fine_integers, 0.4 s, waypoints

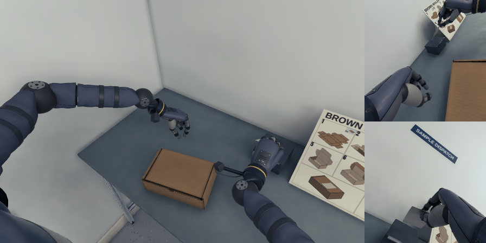R 670 -252 1037, 82 -7 -57, 56 -14 82, 0, tips 15 39 124, 17 52 126, 6 44 71, -10 40 62, -21 40 57. L 632 64 985, -9 -14 -99, -71 70 -3, 1, tips 15 -35 125, 16 -59 125, 6 -44 74, -10 -40 66, -21 -39 60. Base. Camera 114 -277 1655, 61 39 -69, 47 -88 -9
67047,-25228,103745,17798,14901,8664,0,1519,3931,12390,1670,5210,12551,628,4367,7059,-955,4045,6226,-2094,3999,5667,63194,6370,98501,11596,-27718,1401,84,1535,-3523,12470,1603,-5864,12529,648,-4350,7427,-988,-3994,6617,-2130,-3904,5979,0,0,0

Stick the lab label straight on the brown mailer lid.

60918,-20102,105979,16820,15489,9524,52,1491,4198,12331,1722,5044,12434,626,4368,7051,-963,4050,6244,-2066,4009,5678,57602,9640,101007,13249,-28013,1299,124,1641,-4727,12082,1799,-4866,12213,649,-4348,7206,-988,-4093,6402,-2136,-3905,5762,-2,1,1
